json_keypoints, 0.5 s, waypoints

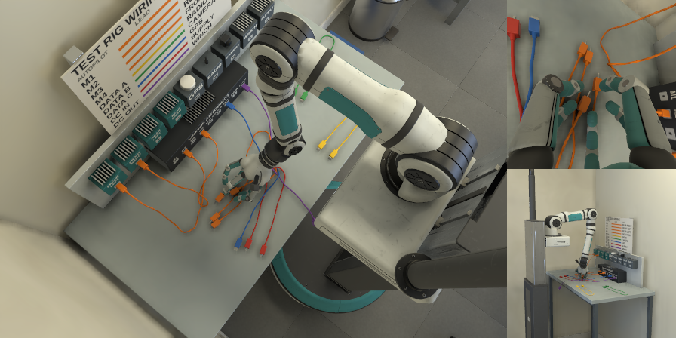R 410 203 883, 26 71 -66, 83 -51 -23, 49, tips 0 -32 146, 32 -10 146, 19 27 146, -17 26 146, -30 -12 146. Base. Camera 192 420 2126, 16 -24 -96, -79 -61 2
{"arm": {"points": [379.2, 118.3, 962.0, 381.6, 220.7, 890.8, 438.3, 185.4, 875.0], "thumb": [0.0, -32.4, 146.3], "index": [31.7, -10.4, 146.3], "middle": [19.4, 26.5, 146.3], "ring": [-17.4, 26.5, 146.1], "little": [-30.5, -12.2, 145.8]}, "base": [0.0, 0.0, 0.000]}

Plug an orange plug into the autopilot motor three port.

{"arm": {"points": [379.3, 119.3, 954.3, 394.5, 213.8, 879.6, 425.5, 194.6, 871.0], "thumb": [0.0, -13.8, 141.4], "index": [8.5, -2.7, 139.7], "middle": [5.5, 7.0, 139.6], "ring": [-5.0, 7.3, 139.1], "little": [-10.4, -3.0, 139.8]}, "base": [0.1, 0.0, 0.000]}
